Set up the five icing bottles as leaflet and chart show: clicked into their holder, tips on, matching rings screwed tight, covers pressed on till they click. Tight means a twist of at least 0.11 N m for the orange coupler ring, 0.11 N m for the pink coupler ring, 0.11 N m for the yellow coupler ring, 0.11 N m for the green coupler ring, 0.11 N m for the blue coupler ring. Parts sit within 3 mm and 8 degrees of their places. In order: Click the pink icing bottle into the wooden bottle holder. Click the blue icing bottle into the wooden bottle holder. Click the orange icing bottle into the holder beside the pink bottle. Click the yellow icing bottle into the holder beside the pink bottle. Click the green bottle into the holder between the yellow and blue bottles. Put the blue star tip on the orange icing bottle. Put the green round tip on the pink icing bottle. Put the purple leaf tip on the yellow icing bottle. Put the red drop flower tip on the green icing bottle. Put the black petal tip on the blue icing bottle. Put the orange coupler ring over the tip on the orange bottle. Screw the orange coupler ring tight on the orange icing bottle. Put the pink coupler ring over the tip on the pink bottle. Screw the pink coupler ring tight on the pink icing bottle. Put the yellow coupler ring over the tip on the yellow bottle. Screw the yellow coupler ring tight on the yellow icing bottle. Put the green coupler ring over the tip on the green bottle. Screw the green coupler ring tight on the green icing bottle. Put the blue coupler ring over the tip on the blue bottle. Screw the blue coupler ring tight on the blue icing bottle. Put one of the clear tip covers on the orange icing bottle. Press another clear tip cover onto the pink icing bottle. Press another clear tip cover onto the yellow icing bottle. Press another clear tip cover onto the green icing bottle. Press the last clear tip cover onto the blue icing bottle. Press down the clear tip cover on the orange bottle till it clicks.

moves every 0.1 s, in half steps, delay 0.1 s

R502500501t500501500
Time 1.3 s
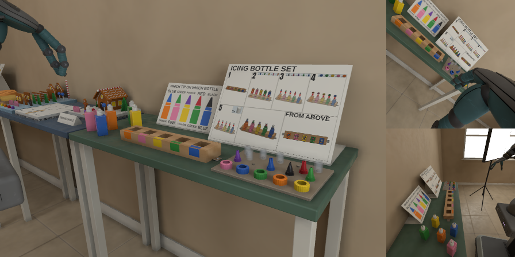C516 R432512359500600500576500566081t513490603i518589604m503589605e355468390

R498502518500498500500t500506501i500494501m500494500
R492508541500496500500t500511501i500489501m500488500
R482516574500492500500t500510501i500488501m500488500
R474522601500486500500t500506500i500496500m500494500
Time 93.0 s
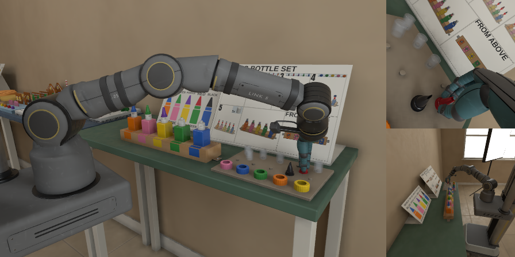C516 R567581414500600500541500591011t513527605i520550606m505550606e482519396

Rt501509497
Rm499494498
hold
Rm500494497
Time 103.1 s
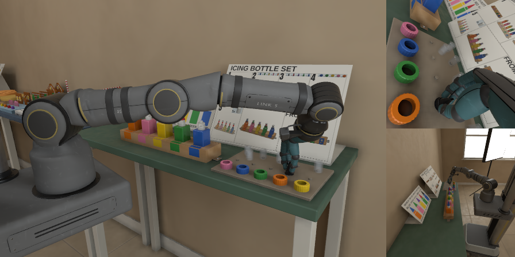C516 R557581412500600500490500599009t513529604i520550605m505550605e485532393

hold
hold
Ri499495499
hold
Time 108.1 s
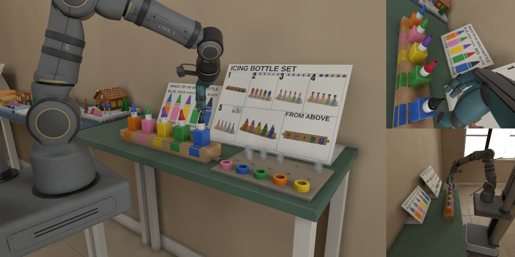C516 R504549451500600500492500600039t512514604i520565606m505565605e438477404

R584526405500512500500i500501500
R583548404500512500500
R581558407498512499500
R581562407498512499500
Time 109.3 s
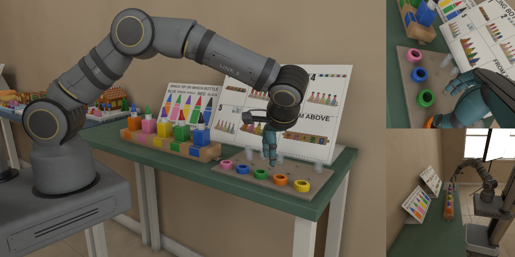C516 R544572405500600500513500599044t512511604i520567606m505568605e472499394

hold
R502500497
hold
hold
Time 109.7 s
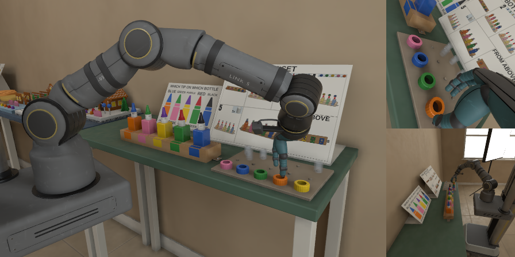C516 R547575401500600500515500599044t512511604i520567606m505568605e475504392

R502514501
R502528501t501503500i500497500m500498500
R502540501i500499500m500499500
R499538502t501507500i500497500m500497500
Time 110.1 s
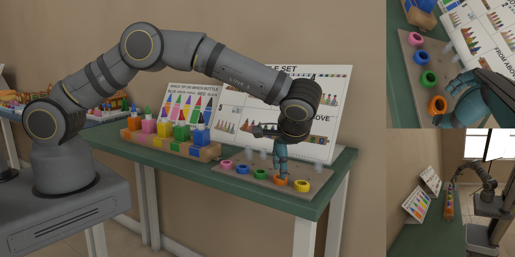C516 R548578400500600500515500599042t512512604i520566606m505567605e475505392

R499526502t500504500i500495500m500496500
R499514502t500504500i500494500m500495500
Rt500503500i500494500m500496500
Rt500503500i500494500m500495500
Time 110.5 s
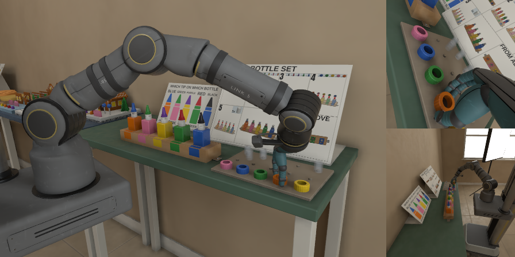C516 R548583401500600500515500599032t513517604i520561606m505562605e476506392

Rt500503500i500494500m500496500
Rt500498500i500499499m500496500
Rm500495500
R500496500t500499500
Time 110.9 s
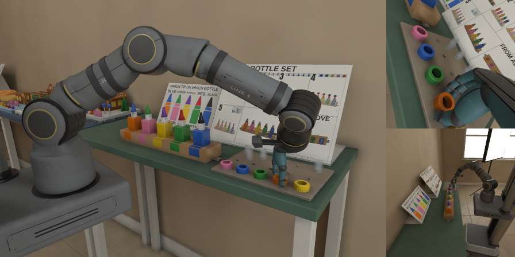C516 R548582401500600500515500599030t513516604i520558605m505558605e476506392

R496476507500496500500t500506500i499496500m500500499
R486454514500490500500t501513498i499494499m500499499
R465434535502476501500t500510498i499495499m500500499e476462522
R443428554502464501500t501509498i500495499m500497499
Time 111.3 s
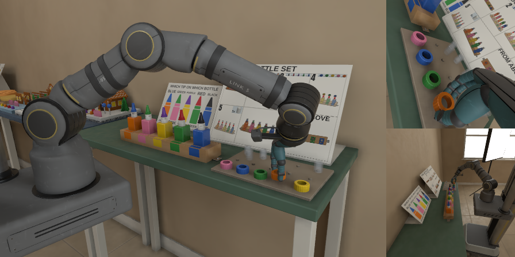C516 R547579401500600500513500599028t513517605i520557605m505557605e475505392

R427428571502454501500t501510498i499493499m500496499
R418432577500450500500t501512498m500495499
R414436583500446500500t501513497i499491498m500495498
R414436583500446500500t502515497m500494498
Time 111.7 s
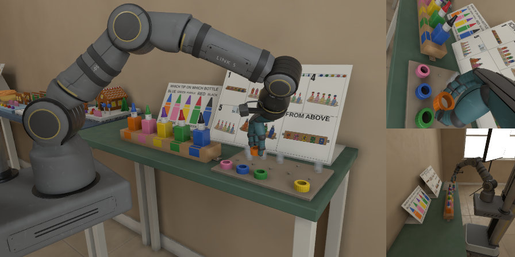C516 R534566413501600500486500599026t512518604i520558606m505557605e468495397

R413436584499446502500t502516496i499490497
R413436581499446502500
R412438583499444502500
R412438583502444501500
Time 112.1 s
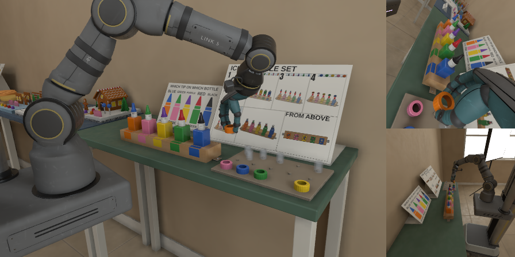C516 R519555428501600500456500590026t513519604i521557605m506557605e459488402

R412444586501446503500
R409452586501446503500
R408468588499446502500
R406482591500446500500
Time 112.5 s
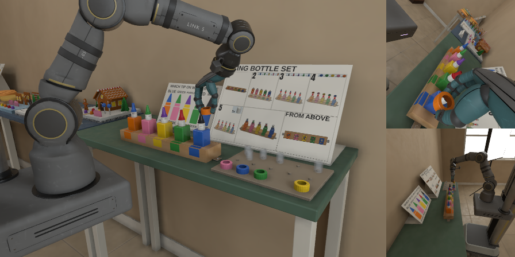C516 R506547440501600500432500574026t513519604i521557605m506557605e452483406

R405494593500446500500
R403498592500446500500
R403500592500446500500
R403500592502448501500
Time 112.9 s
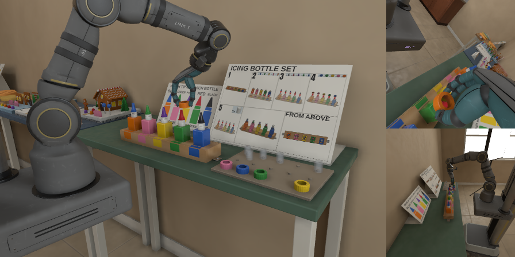C516 R487545458501600500410501545026t513519604i521557605m506557605e447481410

R403500592501448503500
R403498592501448503500
R403498592500446500500
R405500593500446500500
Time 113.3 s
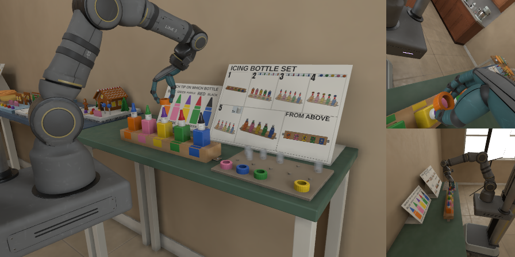C516 R471545474500600500401500514026t513519604i521557605m506557605e445482416

R405500593500446500500
R404500590502448501500
R404502590502448501500
R408506585502452501500
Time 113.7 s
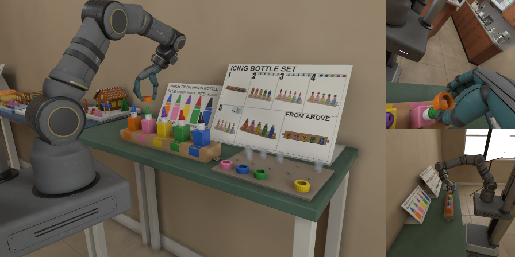C516 R454545490500600500402500482026t513519604i521557605m506557605e446487426

R422512575500460500500
R439516560500470500500
R462512535
hold
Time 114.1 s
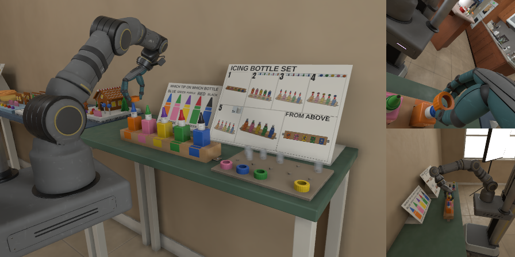C516 R441547503500600499408500460026t513519604i521557605m506557605e445495439

hold
hold
Rt503515496
hold
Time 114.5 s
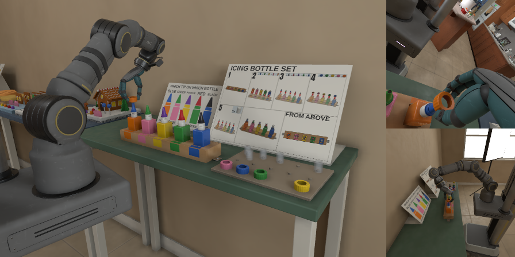C516 R439547504500600500409500459026t513519604i521557605m506557605e444497441

hold
R504498498
hold
hold
